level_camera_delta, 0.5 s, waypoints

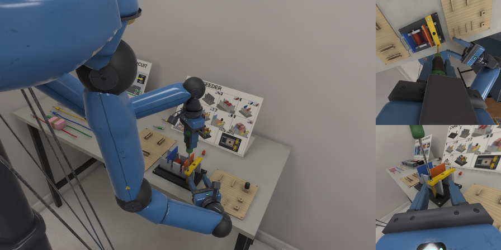R 79 767 733, -30 8 95, 95 0 30, 50. L 43 617 781, 1 100 -1, 49 -1 -87, 31. Base. Camera 855, 3 57 82, 100 -5 0

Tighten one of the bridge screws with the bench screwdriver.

R500499501 L498502498501622501496 B500500499
